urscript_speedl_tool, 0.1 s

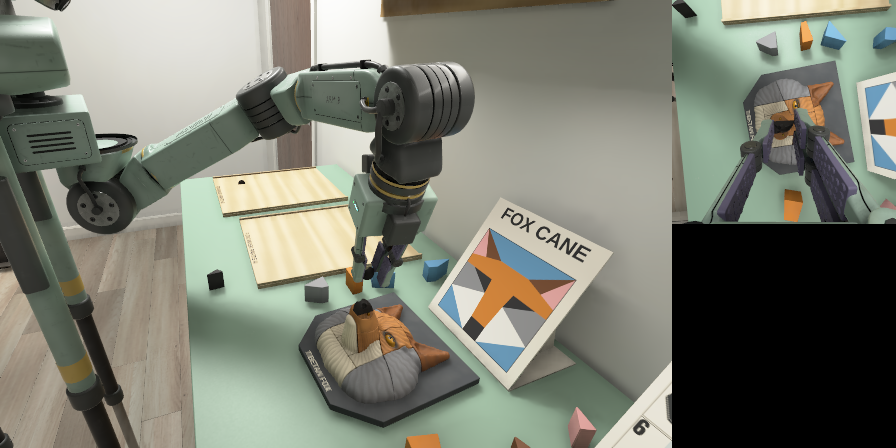R 53 285 434, -11 94 31, 97 3 26, 22. Base. Camera 1311, 1 45 89, 100 -2 0

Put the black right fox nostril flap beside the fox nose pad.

speedl(in_tool([-0.084, -0.010, 0.058, 0.09, 0.07, -0.23]), a=5)
rq_move(216)
set_base([0.000, 0.000, 0.00])
